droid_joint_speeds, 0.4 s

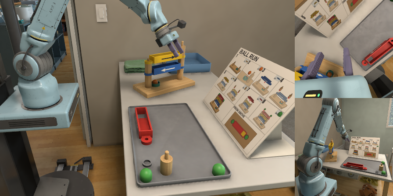R joints 16 26 24 104 130 -43 94, 637 -41 261, 50 -33 -80, -55 -84 0, 54. Torso joints 517. Base. Camera 403 -910 496, 12 89 -44, 99 -13 0

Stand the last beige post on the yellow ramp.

[0.18, -0.01, -0.28, 0.15, -0.04, 0.10, 0.23, 0.24, 0.000, 0.000, 0.000, 0.000]
